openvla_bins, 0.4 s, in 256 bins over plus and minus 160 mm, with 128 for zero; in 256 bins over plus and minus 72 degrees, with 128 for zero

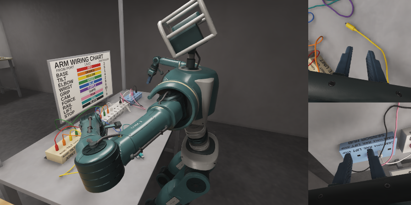R -48 -180 1473, -35 81 46, -33 35 -87, 30. L -222 199 784, 6 61 79, 12 78 -62, 28. Base. Camera 598, 3 -92 -39

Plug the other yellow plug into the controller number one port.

128 128 128 128 128 128 69 129 123 141 132 97 83 64 128 128 128
